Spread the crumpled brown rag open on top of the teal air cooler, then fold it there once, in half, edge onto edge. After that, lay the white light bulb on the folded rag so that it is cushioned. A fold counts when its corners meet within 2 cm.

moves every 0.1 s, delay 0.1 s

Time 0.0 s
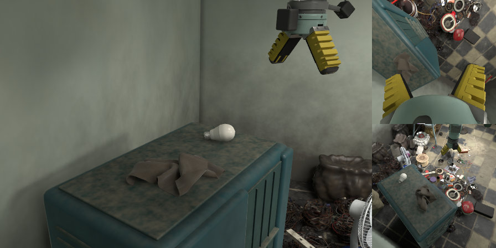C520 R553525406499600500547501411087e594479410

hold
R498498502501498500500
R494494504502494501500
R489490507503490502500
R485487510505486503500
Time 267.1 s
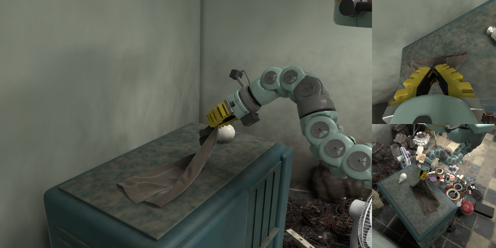C520 R518569454425561525555537575000e572562412

hold
hold
hold
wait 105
R504505494501499499500e497501490
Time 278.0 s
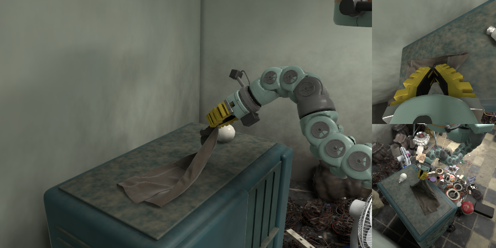C520 R518569454425561525555537575000e572562412

R509511488502498498500
R511516487502498498500e496507480
R513519486503497496500
R513519486503497496500
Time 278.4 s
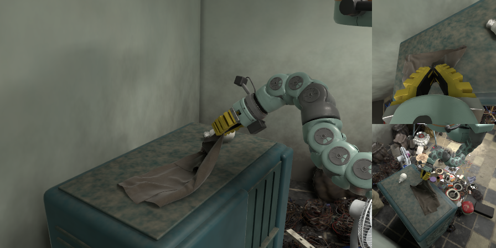C520 R523574450426562525554533577000e571564405

R512519489502497496500e499509486
R510518493501497496500e501506488
R508518495501497496500e501504490
R507517497501498496500
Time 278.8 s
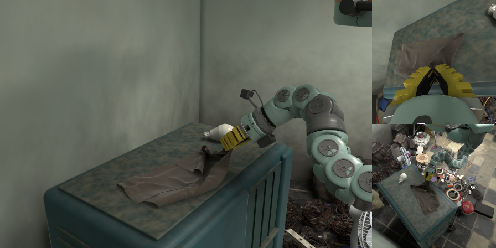C520 R527582445428565524552528581000e570568399

R508519498501498496500
R508519499501498496500
R507519500500499496500
R506517500500499496500
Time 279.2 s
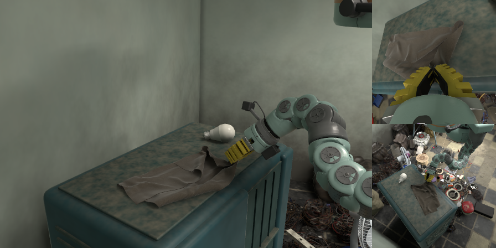C520 R531590445431569522551524583000e571572397

R506516500501499497535
R504510500501499498500
hold
hold
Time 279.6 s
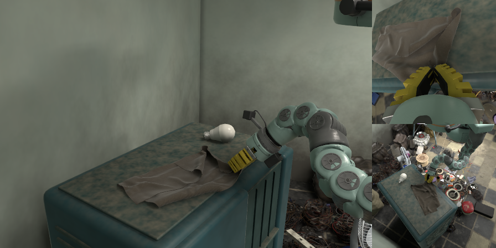C520 R532595445434572522551521583000e572575396

hold
hold
hold
hold
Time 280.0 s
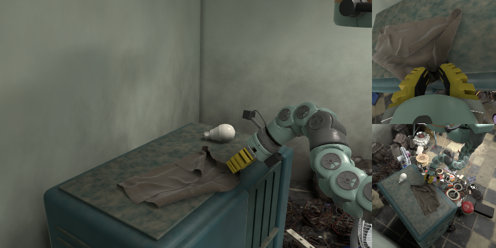C520 R532595445434572522551521583029e572575396

hold
hold
R500499500
R503492500500498502500
R506484501501496504500
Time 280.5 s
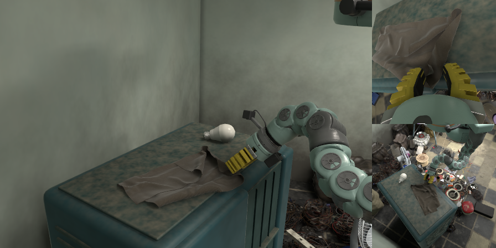C520 R533595444434572522551521584036e573575397

R506479501502495505500
R502477500502494504500
R493476500504495501500
R483475498507495498505
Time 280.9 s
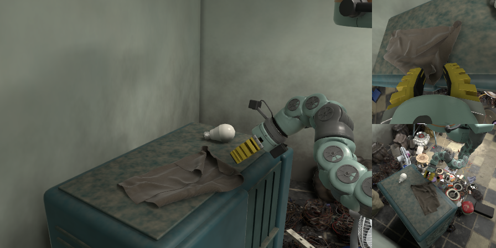C520 R535587445428567519544522587036e574572399

R472473495510495496500e481479495
R468473495511495494507e479477493
R472476496510496495500
R481484498507498496500
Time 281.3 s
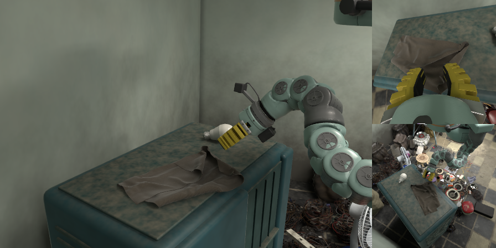C520 R523574443431569524537505593043e566561398

R491492499
R497498499501500500500
hold
hold
